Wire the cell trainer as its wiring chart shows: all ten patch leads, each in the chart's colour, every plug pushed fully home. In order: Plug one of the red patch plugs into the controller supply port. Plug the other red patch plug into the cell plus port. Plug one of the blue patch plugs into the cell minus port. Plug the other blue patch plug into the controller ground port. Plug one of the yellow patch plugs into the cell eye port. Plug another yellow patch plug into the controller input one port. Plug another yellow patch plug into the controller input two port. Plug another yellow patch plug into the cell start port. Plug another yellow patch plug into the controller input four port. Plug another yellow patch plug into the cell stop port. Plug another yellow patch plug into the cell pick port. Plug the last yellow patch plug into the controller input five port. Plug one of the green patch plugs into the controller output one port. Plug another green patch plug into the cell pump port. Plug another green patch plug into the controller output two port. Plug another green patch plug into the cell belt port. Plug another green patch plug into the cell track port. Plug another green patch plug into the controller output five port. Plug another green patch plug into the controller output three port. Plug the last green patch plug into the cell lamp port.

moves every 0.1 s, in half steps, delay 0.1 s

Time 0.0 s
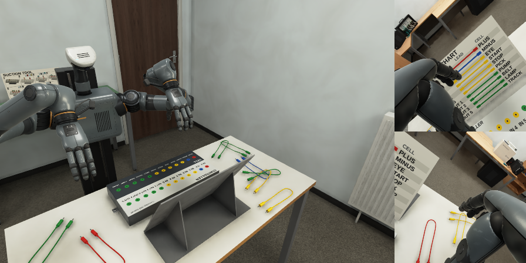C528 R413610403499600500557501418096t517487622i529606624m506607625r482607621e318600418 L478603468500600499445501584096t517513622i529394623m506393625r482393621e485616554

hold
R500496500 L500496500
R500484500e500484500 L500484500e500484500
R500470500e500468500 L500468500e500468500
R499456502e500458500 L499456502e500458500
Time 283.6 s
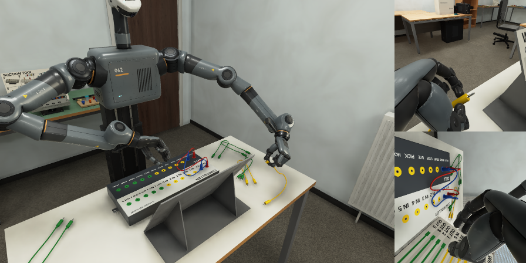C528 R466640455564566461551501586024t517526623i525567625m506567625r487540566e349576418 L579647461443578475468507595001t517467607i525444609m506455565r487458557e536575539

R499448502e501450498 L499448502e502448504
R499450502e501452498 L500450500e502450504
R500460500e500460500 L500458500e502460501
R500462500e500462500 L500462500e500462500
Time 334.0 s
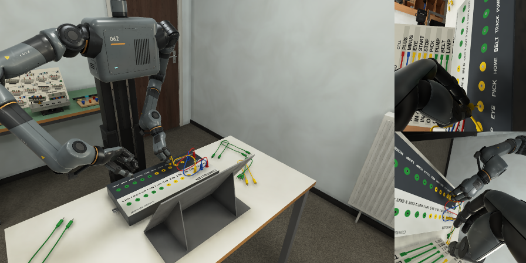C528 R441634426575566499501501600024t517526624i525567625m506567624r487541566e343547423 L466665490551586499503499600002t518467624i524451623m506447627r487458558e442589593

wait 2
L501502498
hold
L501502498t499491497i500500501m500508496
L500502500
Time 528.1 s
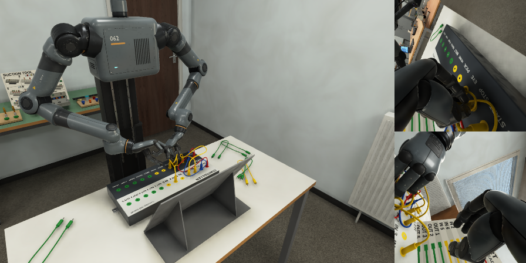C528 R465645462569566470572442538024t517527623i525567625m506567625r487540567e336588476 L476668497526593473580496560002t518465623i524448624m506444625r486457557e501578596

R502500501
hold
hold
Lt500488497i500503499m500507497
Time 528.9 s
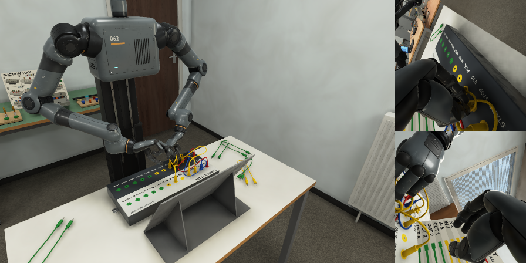C528 R465645463569566470572441536024t517527623i525567625m506567625r487540567e337589478 L476668497526593473580496560001t518464623i524449623m506444625r486457558e501578596

L501508498
L500510500
hold
L503512499
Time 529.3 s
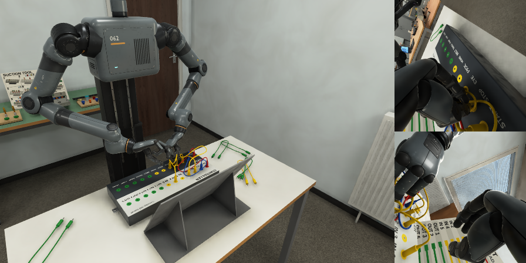C528 R465645463569566470572441536024t517527623i525567625m506567625r487540567e337589478 L475668497526593472580496560000t518463623i524449624m506444625r486457557e501578596

L503512499
hold
hold
L503512499
L503514499
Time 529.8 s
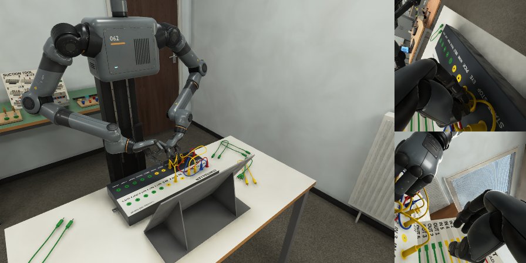C528 R465645463569566470572441536024t517527623i525567625m506567625r487540567e337589478 L476669497525593472580497560000t518463623i524449624m506444625r486457557e501578596

L503516499
L503518499
L503518499
L503520499
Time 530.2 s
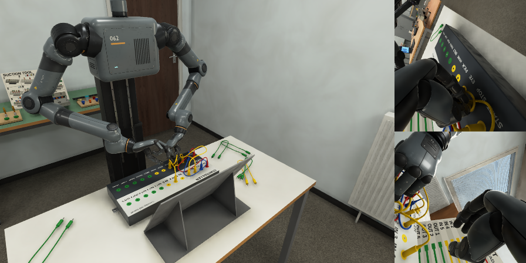C528 R465645463569566470572441536024t517527623i525567625m506567625r487540567e337589478 L476669498525592472580497560000t518463623i524449623m506445625r486457557e501578595

L504522498
L504522498
hold
hold
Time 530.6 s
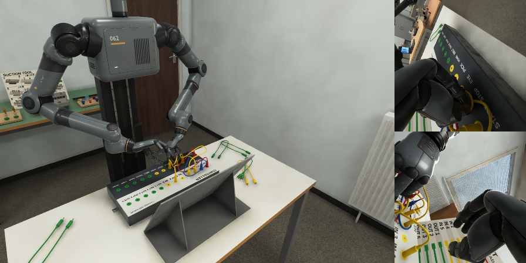C528 R465645463569566470572441536024t517527623i525567625m506567625r487540567e337589478 L476671498525592471580497560000t518464623i524449623m506445625r486457557e501578595

L502512497
L503508495
L503504495503500499500
L502502497
L502500497
hold
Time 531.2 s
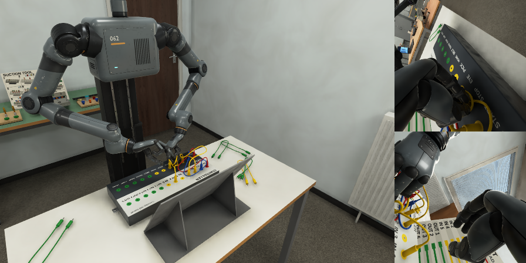C528 R465645463569566470572441536024t517527623i525567625m506567625r487540567e337589478 L476671498525593472580496560000t518463623i524449624m506445625r486457557e501578595

Lt501483494i500504498m500508495r500501502
Lt499498498i501492500m500497498r500502506
L501500494t498509500i501486501m500489499r500501506
Lt498511501i501485501m500489500r500501506
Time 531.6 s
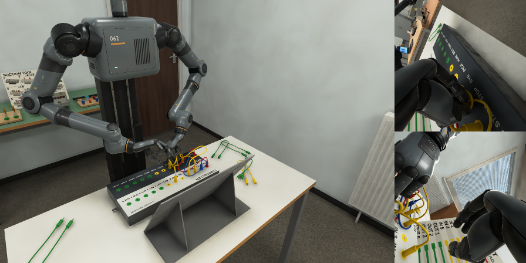C528 R466645463569566470572441536024t517527623i525567625m506567625r487540567e337589478 L476670498525593472580496560003t519464622i524445623m506443624r487459560e501578595

L499498494t498512501i501487501m500488500r500500507
Lt499505500i501491500m500488501r500501507
Lt499503501m500488502r500500506
Lt499504501m500487503
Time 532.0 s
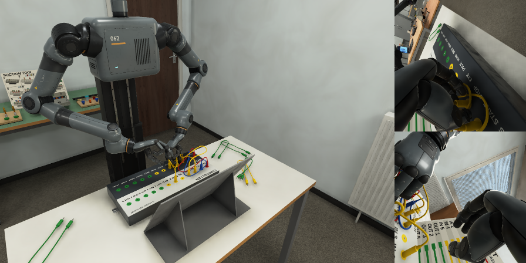C528 R466645463569566470572441536024t517527623i525567625m506567625r487540567e337589478 L476670498525593472580496560020t517471623i526431624m506438622r487460568e502578595

Li500498501m500487503
Lm500486503r500499500
Lt499505501i500500501m500486503r500500499
Lm500485503
L495498490t499506501i500501500m500484503r500500499
L496486491i500501500r500500499
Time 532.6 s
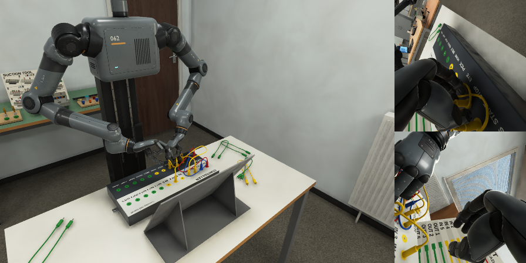C528 R466645463569566470572441536024t517527623i525567625m506567625r487540567e337589478 L476670499526593472580496560022t517472623i526430625m506437623r487460569e501578595

L495470492t499506501i500501500m500483503r500500498
L494458499i500502500
L488450509t498504500m500489502
L485444517500498500500m500494502
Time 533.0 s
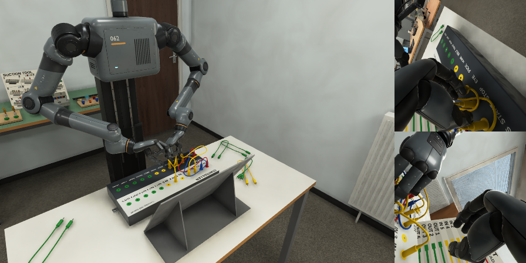C528 R466645463569566470572441536024t517527623i525567625m506567625r487540567e337589478 L476665499525593473580496560031t517476624i525431625m506426625r487460567e503575597

L489444521503496499500t499500500m500499501
L502448523506490501500t500497500m500509499
L517450522508484502500t501496500m500512498
L527454521508480502500m500510498
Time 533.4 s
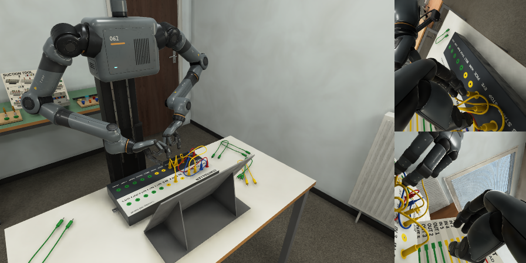C528 R465645463569566470572441536024t517527623i525567625m506567625r487540567e337589478 L474653503526593475577495563033t516477624i525433625m506423627r487460567e503569603

L531456522508480502500
L534458521511476502500
L536460518512472503500
L540462511512472503500
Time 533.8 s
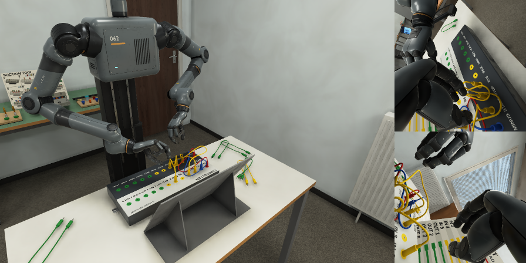C528 R466645463569566470572441536024t517527623i525567625m506567625r487540567e337589478 L481643508527595486566492574025t517474624i525433625m506433625r487460567e503561609

L545466504512472503500
L542472497512474503500
L531478491510478504500e550470472
L534482490510478504500e584438451
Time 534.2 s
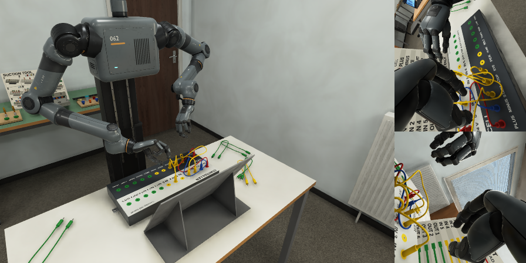C528 R466645463569566470572441536024t517527623i525567625m506567625r487540567e337589478 L489636510526597500550486586025t517474624i525433625m506433625r487460567e505556610

L542486488511478502500e561452458
Re500498500 L540492485508480502500
L528496489505484503500
L516498493504490500500
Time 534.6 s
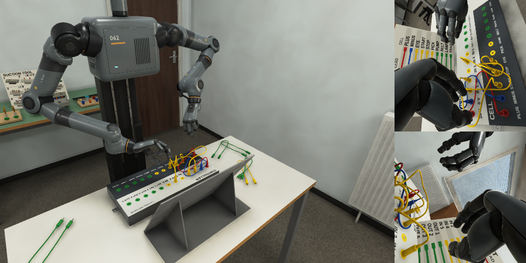C528 R466646463569566470572441536024t517527623i525567625m506567625r487540567e337589478 L497633507523597511536481591025t517474624i525433625m506433625r487460567e517548601

L507498497
L501500498500498500500
hold
hold
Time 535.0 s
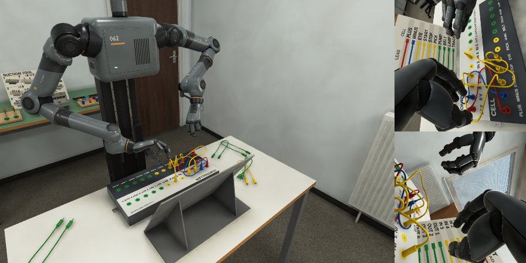C528 R465645463569566470572441536024t517527623i525567625m506567625r487540567e337589478 L499632506522597514531480593025t517474624i525433625m506433625r487460567e518549600

Li500499500
Lt500506501i501492502m500507495
Lt500520501i502478502m500518481
Lt500532499i503472500m500522465
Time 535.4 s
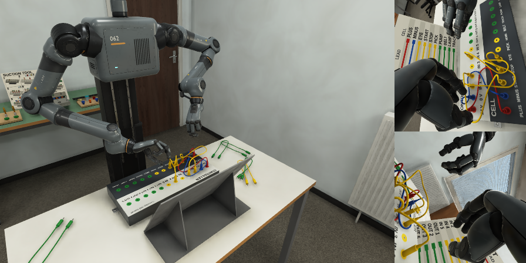C528 R466645463569566470572441536024t517527623i525567625m506567625r487540567e337589478 L499632506521597514531480593028t517477625i526427626m506437622r487460567e518549601

Lt501531497i503472497m500513462
Lt501521497m500505474
Lt500510498m500501488
Lm500501494
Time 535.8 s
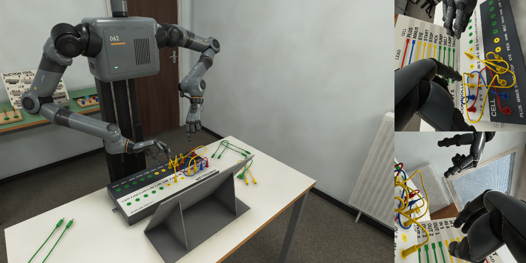C528 R466645463569566470572441536024t517527623i525567625m506567625r487540567e337589478 L499632506521597514531480593068t517511622i529396624m506456580r487460567e518549601

Lm500500496
Lm500500497
hold
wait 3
R499496497497500501500 L513500501500492500500t500496501i500501500
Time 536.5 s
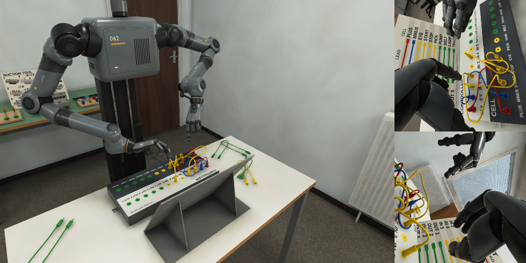C528 R466645463569566470572441536024t517527623i525567625m506567625r487540567e337589478 L499632506521597514531480593070t517513622i529395624m506456575r487460567e518549601

R499490497496496502500 L525500501502482501500t500493502i500505501
R499484497493494503500 L536500499502472501500t500492502
R500480493491492504500 L544502497502466501500t500492501i500507501
R500480493490492505500 L547502496502466501500i500506500
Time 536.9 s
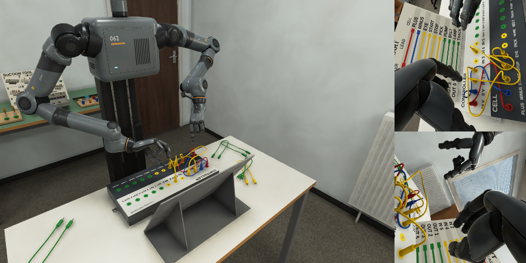C528 R465643463569566469572443539024t517527623i525567625m506567625r487540567e336587471 L504632506519597517520479596063t517507623i529399625m506456575r487460567e518549601

R499478494491492506500 L547504496504466500500t499494500i499507500
R499478494491492506500 L546506493504464500500i499508497
R500480493490492505500 L546506493502464501500t500495498
R499482494491492504500 L545506495500466500500t501493493i500506494
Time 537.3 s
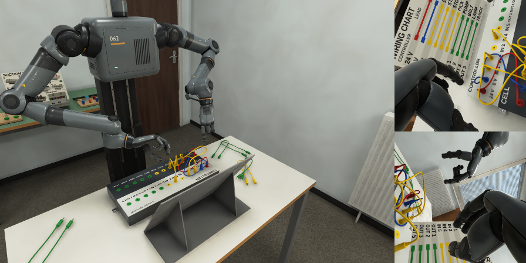C528 R465639461568567469572449548024t517527623i525567625m506567625r487540567e337579451 L513633505513596524494477597050t516499624i528409625m506456575r487460567e517552600

R498480496491492504500 L546508498501466498500t501489486i500507490
R498480496490492505500 L544508497500464500500t500490488i499508491
R500480493491494506500 L544510494500464500500t500497500i500505499m500500499r500500499
R501480491491494506500 L545516492498466499500t500501499i500500498m500501500r500500501e497526486
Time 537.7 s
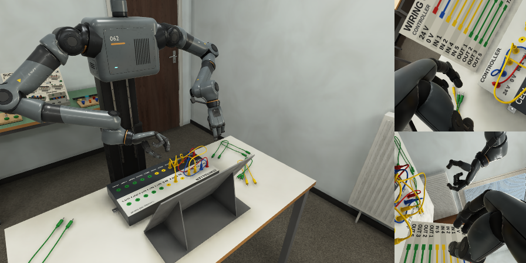C528 R465635460567566467571456555024t517527623i525567625m506567625r487540567e341571438 L523635504505596526469477592033t518487612i527419614m506456575r487460567e516557599

R500482493491492506500 L546518491498466499500t500496496i500505495m500500501r500500501
R500480493490492505500 L546520491498464499500t500491493i499509494m500500501
R500480496491492504500 L543520491498464499500t500490496i499510497
R500480496491492504500 L541522490498466499500t500495499i500502499r500500499
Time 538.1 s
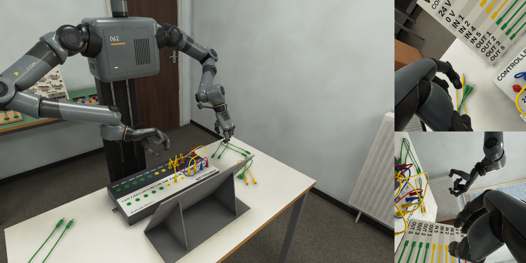C528 R465630458566567466569463562024t517527623i525567625m506567625r487540567e345562428 L532639502498597526445477580025t517483609i526425610m506456575r487460567e515563595

R500478496490492505500 L542522488498466499500t500495499i500504498m500500498r500500498
R501478494491492506500 L541522490498466496500t500502500i500502500m500500499r500500499
R501480494491492506500 L540522489496466495500t500499500
R500480496491492506500 L538526488496466495500t500500499i500502500
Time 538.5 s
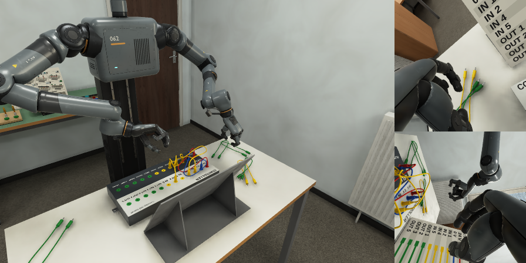C528 R465626457566567465567470568024t517527623i525567625m506567625r487540567e350554421 L541644499492597523426479563016t518476608i526431608m506456574r487460566e513571590

R499480494490492505500e526456474 L538530488496466495500t500492498i499508497m500500498r500500498
R501480494491492504500 L538532488494466494500t499500500i500501500m500500501r500500501
R501480494492492505500 L539532486494464494500t500500501i500498501
R502480497491492506500e530454478 L540536485496464495500
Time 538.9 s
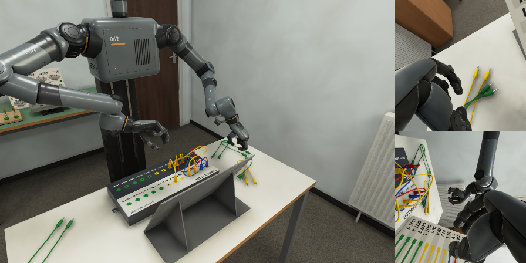C528 R465621456565567464564478574024t517527623i525567625m506567625r487540567e355545416 L550650496490598518411483543010t517473607i526437607m506456573r487460565e511579583

R500482496490492505500 L539540482496466495500e494524452
R501482494490492505500e528454485 L537542478494468494500i500499500
R500482496491494506500 L535540477494466491500
R500482496491494506500e532452487 L534542479493466489500
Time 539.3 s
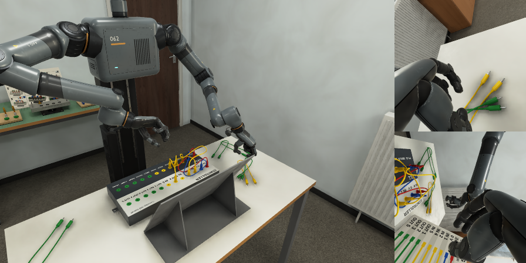C528 R465617455565566463560486579024t517527623i525567625m506567625r487540567e360536412 L559659492489599511403487518014t517475608i526432609m506456575r487460567e509584573

R500480496490492505500 L534546479493468489500
R502480497491492504500 L534548479493468489500
R502480497492492505500 L534548476493468489500
R503484495492494505500 L530544478495470490500
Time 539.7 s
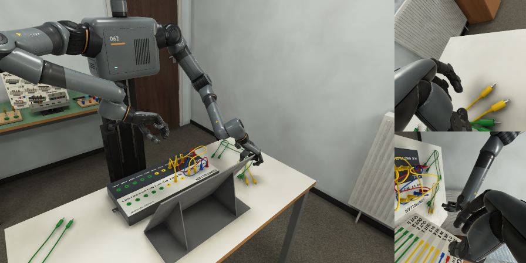C528 R465613454565566462556493582024t517527623i525567625m506567625r487540567e366526410 L566667487493600505400493497014t517475608i526432609m506456575r487460567e507589559

R501486494492496505500 L525538482495476492500
R499490497495496504500 L519530488497482493500
R500492500496496502500 L512522491497486493500
R500496500 L506510494
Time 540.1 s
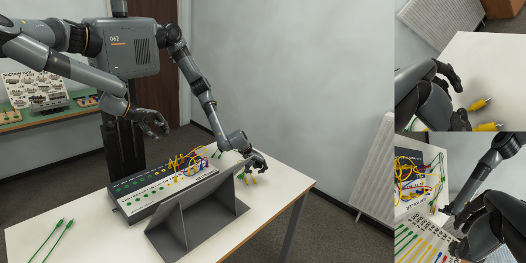C528 R466610453564566461552499585024t517527623i525567625m506567625r487540567e373517409 L573677482499600501403499475014t517475608i526432609m506456575r487460567e505590544

R500498500499500502500
L499500502
hold
hold
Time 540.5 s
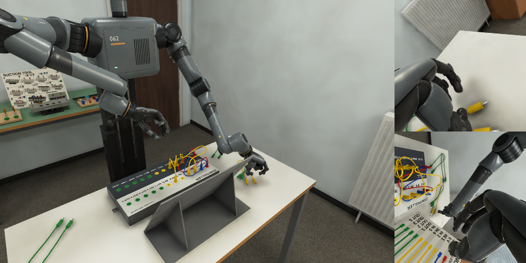C528 R466609453564566461552501586024t517527623i525567625m506567625r487540567e375514409 L573679481501600500404501472014t517475608i526432609m506456575r487460567e504590541

hold
R500502500
R500508500e503506499 L500498500e506506509
R500516500e502514501 Le507516516
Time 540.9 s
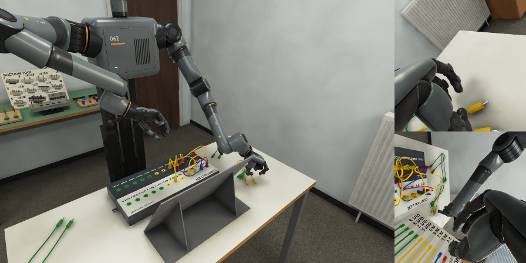C528 R466610453564566461552501586024t517527623i525567625m506567625r487540567e375514409 L574679482501600500404501472014t517475608i526432609m506456575r487460567e504590541

R500524500e500522500 Le506526520
R500528500e500528500 Le505530522
R500534500e500534500 Le507534523
R499536502e500536500 Le507536523
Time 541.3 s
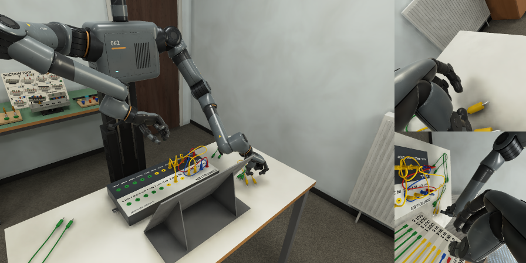C528 R466615453564566461552501586024t517527623i525567625m506567625r487540567e375519409 L574679482501600500404501472014t517475608i526432609m506456575r487460567e506595545

R497536501e500538500 Le506536520
R500534500e497534501 Le506534518
R500532500e500532500 Le505530515
R500526500e500526500 L500502500e504524509
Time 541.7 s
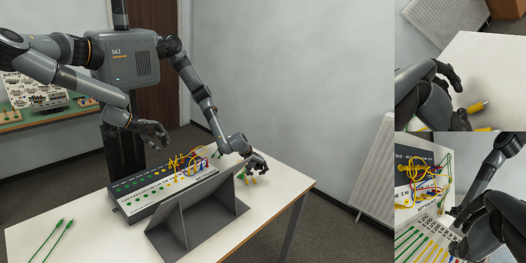C528 R466623453564566461552501586024t517527623i525567625m506567625r487540567e375527409 L574679482501600500404501472014t517475608i526432609m506456575r487460567e507602550

R500518500
R500510500e500510500 Le501508503
hold
hold
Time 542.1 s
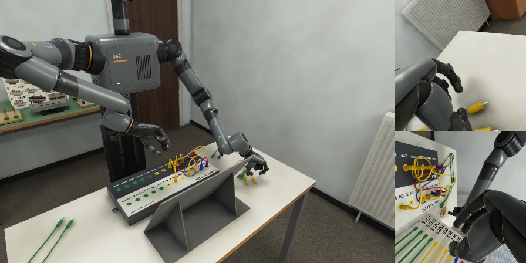C528 R466627453564566461552501586024t517527623i525567625m506567625r487540567e375531409 L574679481501600500404501472014t517475608i526432609m506456575r487460567e508606551

hold
hold
hold
L498506499500496500500t500498500i500501500
L499514497500494500500t500495498i499505498m500500498r500500498
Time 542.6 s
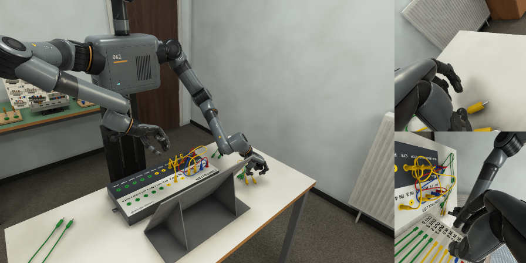C528 R466627453564566461552501586024t517527623i525567625m506567625r487540567e375531409 L574679482501600500404501472014t517475608i526432609m506456575r487460567e508606551

L498518496499492502500t500498499i500501499m500500499r500500499
L498518496499492502500t501495498i500504498m500500498r500500498
L499516497500492500500t500501501i500500501m500500501r500500501
L499516497500494500500t500498500i500504500m500500499r500500499
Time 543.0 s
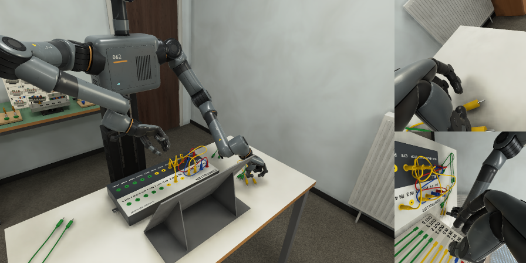C528 R466627453564566461552501586024t517527623i525567625m506567625r487540567e375531409 L573682481500600499406500467009t518471606i526435607m506456574r487460566e507607548

L501518498500496500500t499503501i500498501m500500501r500500501
L505520503i500498501m500500501r500500501
L509516505
L510512504
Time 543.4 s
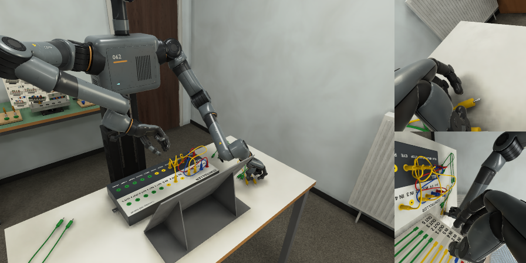C528 R466627453564566461552501586024t517527623i525567625m506567625r487540567e375531409 L574686481500600500407500464010t517472607i526435608m506456574r487460566e506607544

L508508502
L508506502
L509508505
L507510504
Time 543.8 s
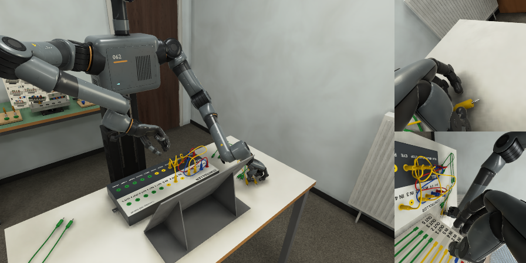C528 R466627453564566461552501586024t517527623i525567625m506567625r487540567e375531409 L576688481500600499407500464011t517473607i526434609m506456575r487460567e506606542

L507508504
L508502502
L505502503
R500500500
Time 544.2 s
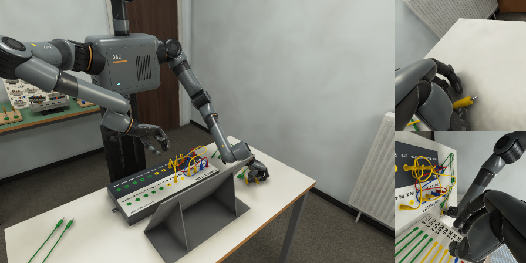C528 R466627453564566461552501586024t517527623i525567625m506567625r487540567e375531409 L577690482500600499407500464011t517473607i526435608m506456575r487460567e507606541

hold
Li500499501
hold
Li500498501
